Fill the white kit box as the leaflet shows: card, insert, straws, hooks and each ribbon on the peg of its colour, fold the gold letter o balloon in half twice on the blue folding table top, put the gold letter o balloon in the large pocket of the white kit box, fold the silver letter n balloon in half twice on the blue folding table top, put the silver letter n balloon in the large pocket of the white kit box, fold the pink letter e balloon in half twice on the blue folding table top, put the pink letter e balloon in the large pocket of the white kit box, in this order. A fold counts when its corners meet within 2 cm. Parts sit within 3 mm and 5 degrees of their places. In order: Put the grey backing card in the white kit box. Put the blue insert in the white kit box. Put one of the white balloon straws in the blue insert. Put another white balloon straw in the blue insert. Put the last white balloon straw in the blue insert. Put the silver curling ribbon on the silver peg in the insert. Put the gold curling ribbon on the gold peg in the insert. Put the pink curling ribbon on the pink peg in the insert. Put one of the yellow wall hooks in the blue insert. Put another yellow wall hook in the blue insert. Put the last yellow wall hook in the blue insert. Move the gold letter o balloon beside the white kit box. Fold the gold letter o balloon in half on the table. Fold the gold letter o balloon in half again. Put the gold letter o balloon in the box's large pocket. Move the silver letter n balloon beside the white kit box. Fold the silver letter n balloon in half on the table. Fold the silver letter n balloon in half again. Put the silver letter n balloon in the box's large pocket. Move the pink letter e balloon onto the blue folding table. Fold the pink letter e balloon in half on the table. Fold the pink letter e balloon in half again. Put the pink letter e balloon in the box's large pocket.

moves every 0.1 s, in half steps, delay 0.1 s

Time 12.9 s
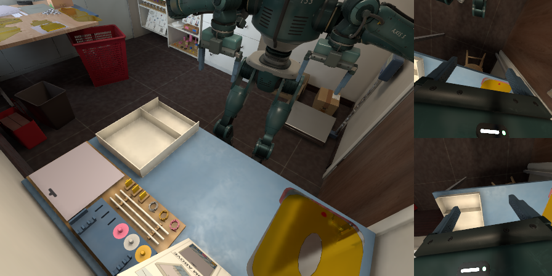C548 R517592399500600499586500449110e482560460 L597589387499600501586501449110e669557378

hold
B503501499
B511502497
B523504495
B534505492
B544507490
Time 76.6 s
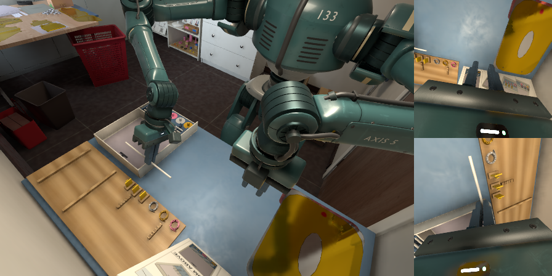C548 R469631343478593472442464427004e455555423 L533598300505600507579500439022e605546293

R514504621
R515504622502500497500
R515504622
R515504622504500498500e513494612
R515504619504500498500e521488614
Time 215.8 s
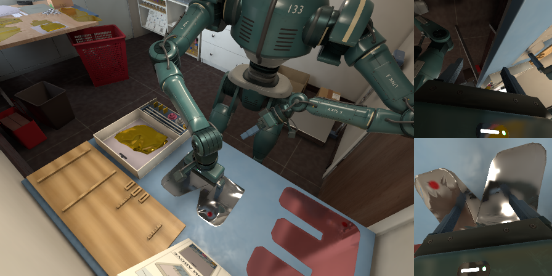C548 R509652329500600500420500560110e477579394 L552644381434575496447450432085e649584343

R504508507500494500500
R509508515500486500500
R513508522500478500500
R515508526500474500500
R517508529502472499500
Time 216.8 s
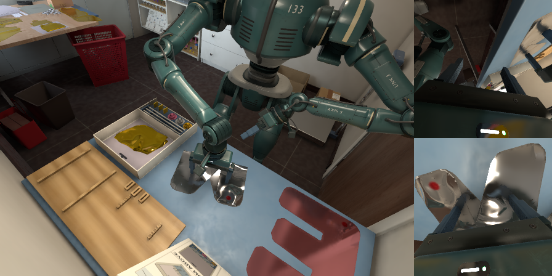C548 R516652340500600499402500519110e472578397 L552644381434575496447450432085e649584343

R522508533502456499500
R520508534502454499500
R519508533502456499500
R518508531502454499500
R517508529502454499500
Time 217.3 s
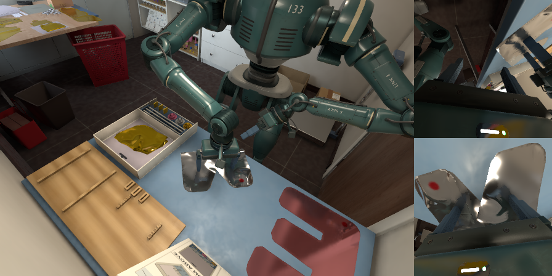C548 R522652348500600500402500478110e470578398 L552644381434575496447450432085e649584343

R516508528502456499500
R514508524502458499500
R512508521502460499500
R510508517502462499500
R509508515502464499500
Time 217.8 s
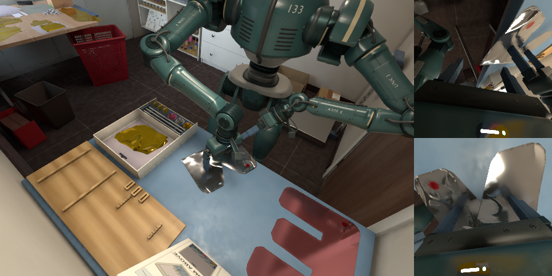C548 R526652353500600499418500442110e469576398 L552644381434575496447450432085e649584343

R507508512502468499500
R504508511502472499500
R503508510500476500500
R501508506500482500500
R499508503503488501500
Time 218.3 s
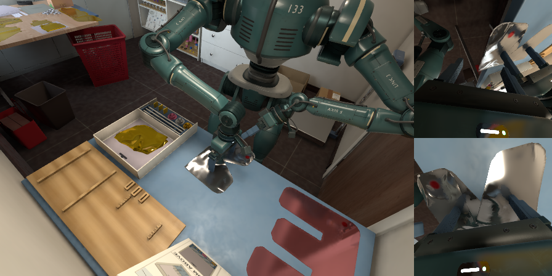C548 R527652356500600499436499423110e469576398 L552644381434575496447450432085e649584343

R499508503
hold
hold
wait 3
R499494503
R499476503502502499500
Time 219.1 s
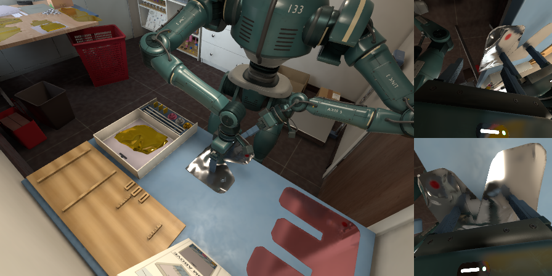C548 R527652356500600500439500421110e469575398 L552644381434575496447450432085e649584343

R498452501504510500500
R495444503510520501460
R491462505518536503460
R490486506524552505460
R491498508528560504500
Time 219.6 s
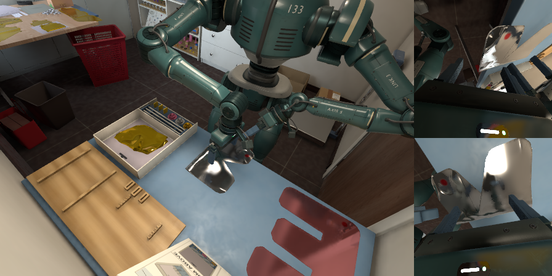C548 R526641357500599510423506436110e469571397 L552644381434575496447450432085e649584343

R491500508528562504500
R492498507528562504500
R491498505528562504460
R491498505528562504460
R494498506528562504463
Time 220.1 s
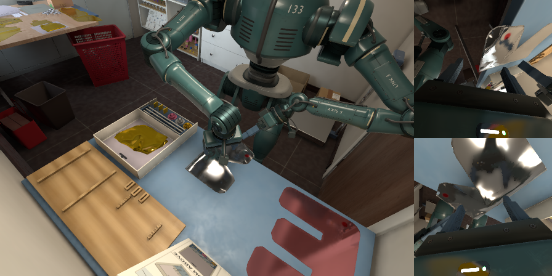C548 R523641359510593534401513494077e471575396 L552644381434575496447450432085e649584343

R493496504528562504500
R492496502527560503500
R495498503524554502500
R497498502523546503500
R497498499515532502500
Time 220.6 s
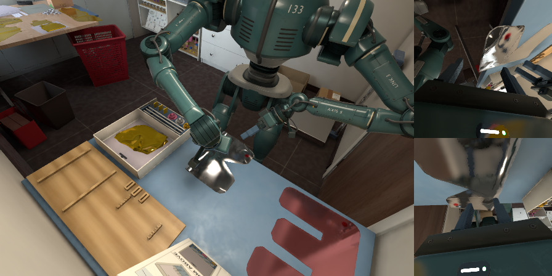C548 R522640360530584546413504550045e470578399 L552644381434575496447450432085e649584343

R497500499508520502500
R500500500504510500500
hold
hold
R498518501 L486502499498500501500
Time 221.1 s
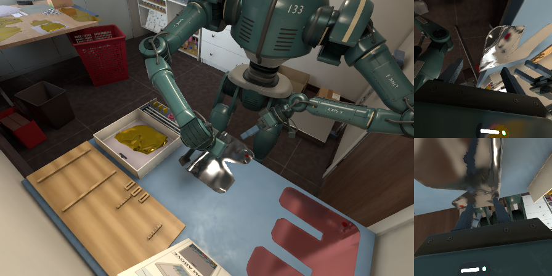C548 R521640360536581547421500561045e469579399 L552644381434575496447450432085e649584343

R497536502 L467504499497500502500
R497544502 L452506498494500506500
R498542501 L445510498492500507500
R501534502 L456522496489500509500
R500522500 L473534497487500510500
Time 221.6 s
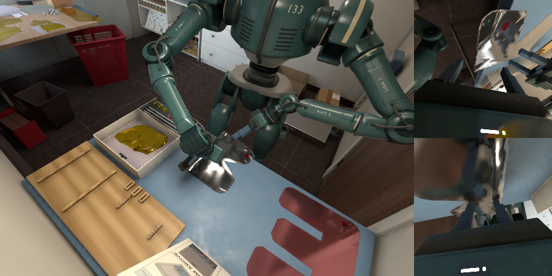C548 R521649360536581547421500561045e472583399 L541647381431572492449444435085e638592342

R500512500 L482530490489500509500
L482522481492500507500
L480512475495500503500
L484504477497500502500
L491500485
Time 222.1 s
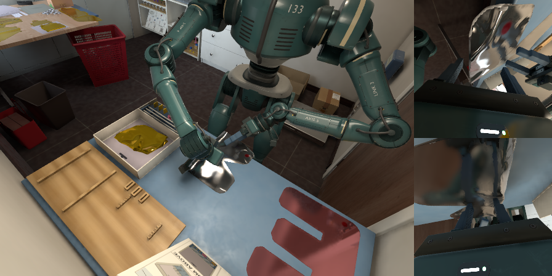C548 R521651360536580547421500561045e472584399 L535653376427567487453436440085e636595344

L497500495
hold
hold
L502488503500500500487
L504476507500500500472
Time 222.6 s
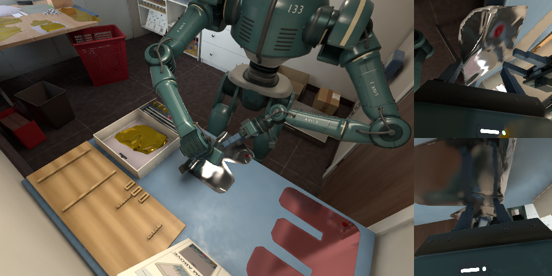C548 R521651360536580547421500561045e472584399 L535652375426566486453435440082e636595343

L505470504e501484490
L504470502500500500471e498482489
L501468502
L500468500502500499475
L497468495
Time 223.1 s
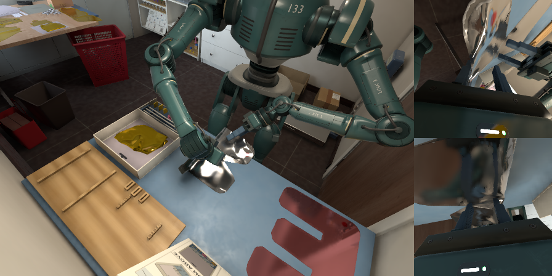C548 R521651360536580547421500561045e472584399 L536643376427566487453436440037e636591341

L492470491500500500481
L491472489
L491476489500500500489
L490480487502500499500
L489482490503500498500
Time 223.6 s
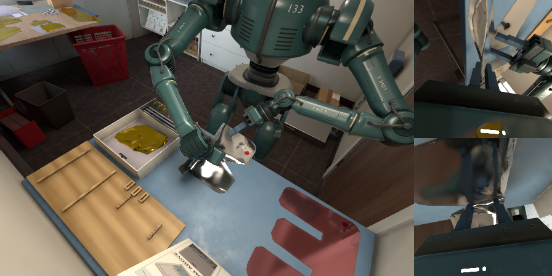C548 R521651360536580547421500561045e472584399 L534636374427567487453436439010e635586338

L493488492503500498497
L497496495503500498500
L498498497502500499504
L499500498
hold
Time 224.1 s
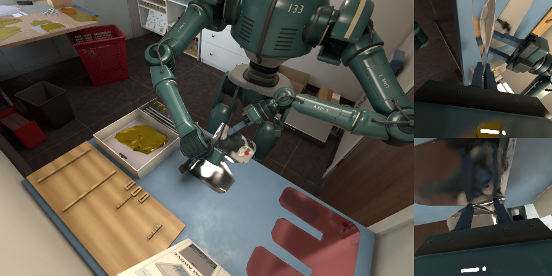C548 R521651360536580547421500561045e472584399 L533634373428568488452438438007e634584337

L499502498500500500495
hold
L500500500
hold
hold
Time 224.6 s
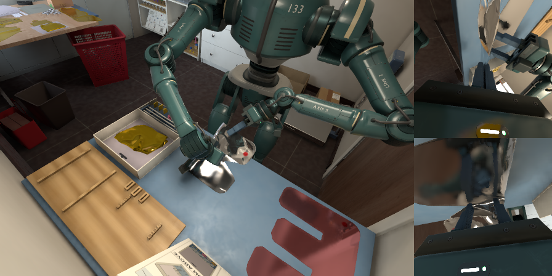C548 R521651360536580547421500561045e472584399 L533634372428568488452438438002e634584337

hold
hold
hold
hold
hold
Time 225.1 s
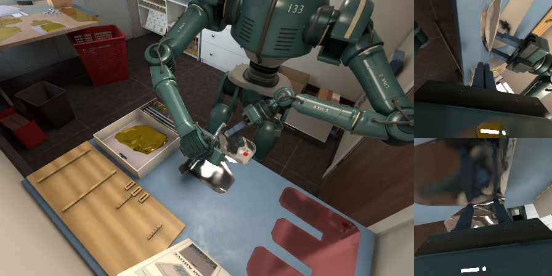C548 R521651360536580547421500561045e472584399 L533634372428568488452438438002e634584337

hold
hold
L499496498505500497509
L497490495511500491500
L491484489517500485500
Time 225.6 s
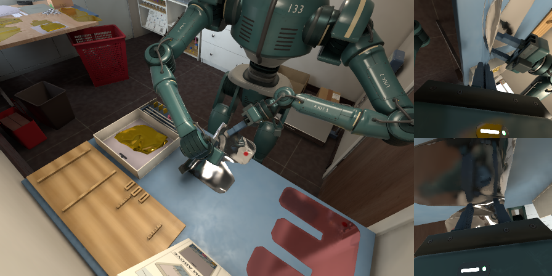C548 R521651360536580547421500561045e472584399 L532633372430571491450442436002e633582336

L485482483522502482500e473442474
L481480476525502480500e470432473
Re497496499 L480480475525500480500e472436480
L479484473525500480500
L481488476525500480500
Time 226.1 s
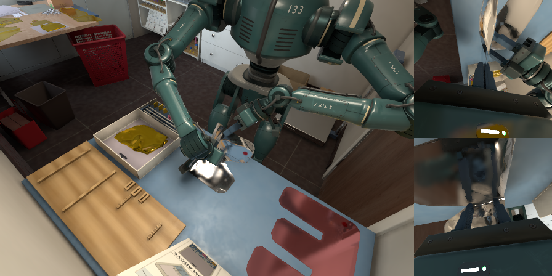C548 R521650360536580547421500561045e472583399 L527628366444582508442468426002e624566330

L485490479521500485500
R497506499498500501500 L488492484516500488500
R488496495 L494494490512500493500
R472482491 L496496493507500496500
R442456497 L499500494504500495500
